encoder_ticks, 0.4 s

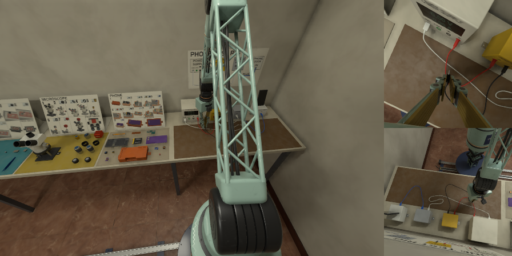R joints 41 47 112 -2 23 -22, 569 -470 82, -2 0 -100, -28 -96 1, 10. Torso joints 180. Base. Camera 40 154 830, 53 -49 -69, -68 -73 0
2511,2578,3317,2024,2307,1795,10,180,0,0,2048

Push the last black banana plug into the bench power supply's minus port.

2460,2610,3236,2053,2349,2024,0,180,0,0,2048
